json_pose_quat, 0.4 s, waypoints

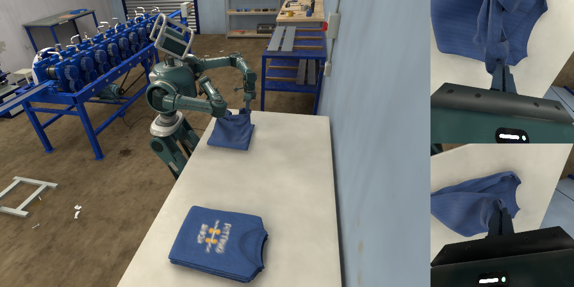R 271 99 951, 34 17 -93, 0 98 18, 4. L 456 94 964, -8 -1 -100, 0 100 -1, 3. Base. Camera 732 -1441 1817, -26 77 -58, 96 27 -7
{"right": {"position": [0.271, 0.099, 0.951], "rotation": [0.172, 0.015, 0.981, 0.087], "gripper": 0.004}, "left": {"position": [0.456, 0.094, 0.964], "rotation": [0.042, -0.001, -0.999, 0.006], "gripper": 0.003}, "base": [0.000, 0.000, 0.000]}

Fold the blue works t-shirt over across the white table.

{"right": {"position": [0.272, 0.124, 0.931], "rotation": [0.171, 0.018, 0.980, 0.101], "gripper": 0.000}, "left": {"position": [0.458, 0.128, 0.943], "gripper": 0.000}}
